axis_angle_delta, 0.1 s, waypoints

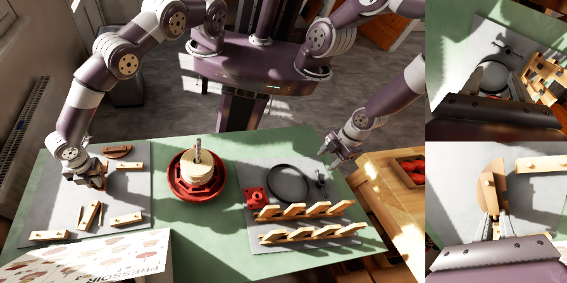R 511 -455 67, 0 -1 -100, -41 91 -1, 19. L 256 329 161, 0 0 -100, 88 48 0, 56. Base. Camera 744 -41 760, -60 -6 -80, -22 97 9

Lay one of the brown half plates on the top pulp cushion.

right position: 0.0 0.0 0.0; rotation: 0.31 0.95 0.05 0.1; gripper: 0.0
left position: 0.0 0.1 0.0; rotation: -0.96 -0.27 -0.09 0.1
base: 0.0 0.1 0.0
